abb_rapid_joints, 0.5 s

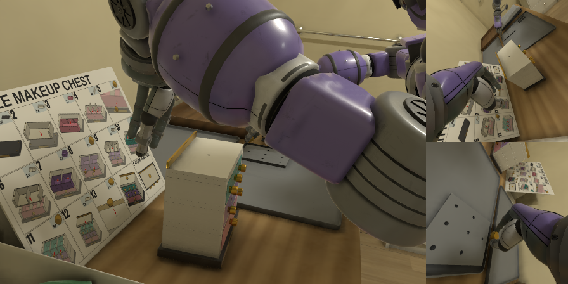R joints 103 92 -86 115 100 -31 -67, 482 -347 58, 47 -17 -86, 34 94 0, 8, tips 15 31 124, 16 64 125, 7 45 63, -10 43 56. L joints 118 69 -63 94 114 -82 -57, 516 297 229, 20 4 -98, -17 99 0, 24, tips 15 -27 124, 21 -66 126, 4 -66 126, -13 -66 121. Torso joints 331. Base. Camera 280 816 426, 25 -92 -32, -95 -29 9
T_ROB_R: MoveAbsJ [102.9,91.6,-85.9,115.4,100.3,-30.8,-66.8], vmax, fine, tool0;
T_ROB_R: g_MoveTo 8.5;
T_ROB_R: Set_thumb [15.0,31.0,124.1];
T_ROB_R: Set_index [15.7,63.9,125.1];
T_ROB_R: Set_middle [6.5,45.0,62.7];
T_ROB_R: Set_ring [-10.2,43.3,55.8];
T_ROB_L: MoveAbsJ [117.6,69.5,-63.2,93.7,113.9,-81.8,-57.4], vmax, fine, tool0;
T_ROB_L: g_MoveTo 23.8;
T_ROB_L: Set_thumb [14.5,-27.3,124.2];
T_ROB_L: Set_index [21.2,-66.3,125.6];
T_ROB_L: Set_middle [3.9,-66.0,125.6];
T_ROB_L: Set_ring [-13.0,-66.4,121.5];
Set_torso [331.0];
Set_base [0.0,0.0,0.0];

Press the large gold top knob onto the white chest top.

T_ROB_R: MoveAbsJ [103.9,92.2,-84.2,116.6,100.0,-33.1,-64.9], vmax, fine, tool0;
T_ROB_R: g_MoveTo 0.0;
T_ROB_R: Set_thumb [16.6,43.6,120.2];
T_ROB_R: Set_index [17.1,51.9,122.1];
T_ROB_R: Set_middle [6.5,45.1,62.7];
T_ROB_L: Set_thumb [14.6,-27.4,124.2];
T_ROB_L: Set_middle [3.8,-65.9,125.6];
T_ROB_L: Set_ring [-13.0,-66.5,121.4];
Set_base [-0.1,0.0,0.0];
